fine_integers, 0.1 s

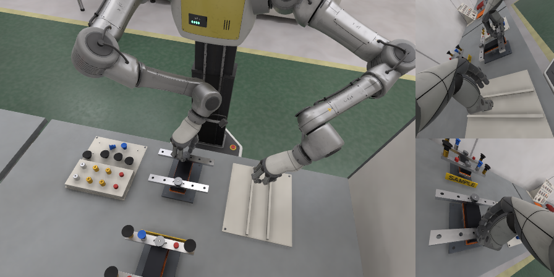R 496 1 102, 0 -1 -100, 82 -57 0, 21, tips 15 30 134, 26 68 135, 6 66 135, -11 47 60. L 540 295 134, 0 0 -100, -37 93 0, 40, tips 14 -23 134, 26 -79 135, 7 -79 135, -11 -43 71. Base. Camera 968 138 860, -59 -8 -80, -20 98 5
49559,51,10189,27820,14479,-76,2137,1518,2979,13379,2605,6841,13500,644,6631,13541,-1081,4681,6043,54013,29511,13404,-5981,30815,-14,3959,1404,-2296,13397,2602,-7873,13544,712,-7877,13513,-1100,-4321,7128,0,0,0

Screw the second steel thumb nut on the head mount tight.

49580,343,10297,27828,14545,-76,2238,1518,2879,13379,2623,6909,13496,651,6708,13526,-1080,4688,6044,54006,29537,13392,-5985,30815,-10,3955,1422,-2304,13400,2602,-7878,13542,712,-7882,13510,-1099,-4320,7138,-2,3,1
